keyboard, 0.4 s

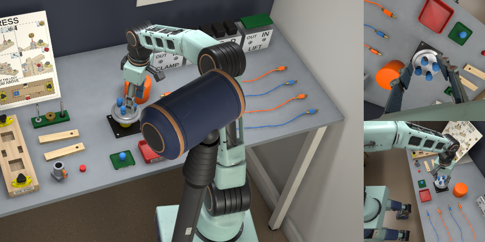R 22 1442 1303, 0 100 0, -36 0 -93, 63. Base. Camera 2427, 9 76 65, 99 -12 0

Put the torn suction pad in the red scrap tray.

> f19 w1 e1 x29
